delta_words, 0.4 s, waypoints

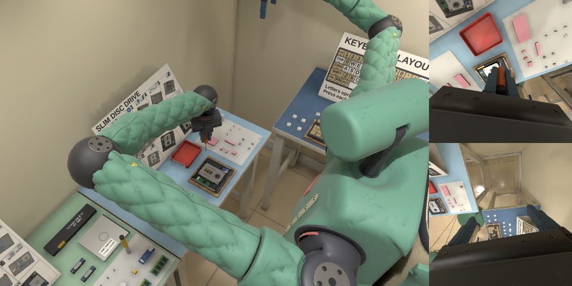R 215 753 1289, 0 100 0, 44 0 90, 110. L -28 1037 859, 0 100 -1, 95 0 32, 15. Camera 1978, 0 78 63, 100 0 0

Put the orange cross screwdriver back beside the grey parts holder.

R right 0 L right 29 up 3 away 92 ccw 26 close 7
